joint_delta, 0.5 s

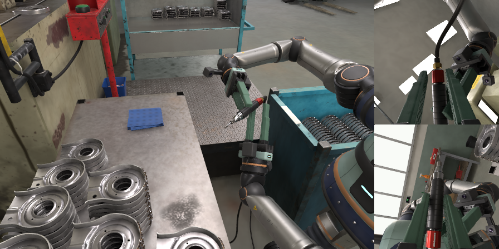R joints 62 91 -64 109 -6 68 -10, 356 -229 1098, 6 99 -11, 17 -12 -98, 22. L joints 55 -7 -89 68 30 60 75, 309 -247 1079, -23 -66 72, 59 -68 -43, 29. Torso joints 305. Camera 596 308 1456, -13 -80 -59, -99 16 0

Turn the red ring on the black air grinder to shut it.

R510517535425376502570478 L500642512660500478502521
